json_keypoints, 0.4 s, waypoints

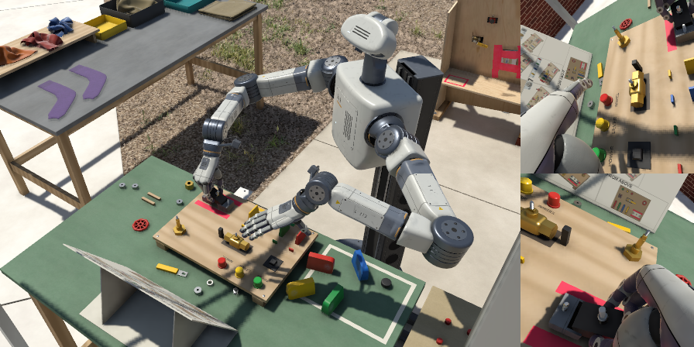R 575 -8 918, -19 16 -97, 78 62 -5, 17, tips 15 25 124, 15 69 125, 7 45 63, -10 43 56, -22 42 51. L 443 299 1007, 0 0 -100, -94 35 0, 96, tips 17 31 114, 27 -143 97, 4 -154 102, -18 -145 97, -38 -123 85. Base. Camera 715 1161 2013, -19 -73 -65, -96 27 -3
{"right": {"points": [597.8, -27.2, 1034.0, 560.9, -19.3, 918.6, 589.6, 3.4, 916.9], "thumb": [14.9, 25.4, 124.2], "index": [14.8, 68.6, 125.2], "middle": [6.6, 45.3, 63.1], "ring": [-10.2, 42.8, 55.7], "little": [-22.1, 42.3, 50.7]}, "left": {"points": [442.5, 298.4, 1127.3, 388.6, 318.7, 1007.1, 497.4, 278.5, 1007.5], "thumb": [17.3, 31.0, 114.2], "index": [26.6, -143.2, 97.0], "middle": [4.2, -153.7, 101.8], "ring": [-18.0, -145.1, 97.1], "little": [-38.0, -123.1, 84.9]}, "base": [0.0, 0.0, 0.000]}

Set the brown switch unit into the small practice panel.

{"right": {"points": [595.0, -28.2, 1025.8, 565.4, -12.6, 910.0, 582.8, 1.2, 909.6], "thumb": [16.7, 45.9, 118.3], "index": [18.1, 51.1, 120.1], "middle": [6.6, 45.4, 63.1], "ring": [-10.3, 43.0, 55.5], "little": [-21.7, 42.3, 50.6]}, "left": {"points": [442.4, 298.4, 1127.3, 388.4, 318.7, 1007.1, 497.2, 278.4, 1007.5], "thumb": [17.5, 32.1, 113.5], "index": [26.6, -143.2, 97.1], "little": [-38.0, -123.6, 84.4]}, "base": [-0.2, 0.2, 0.000]}
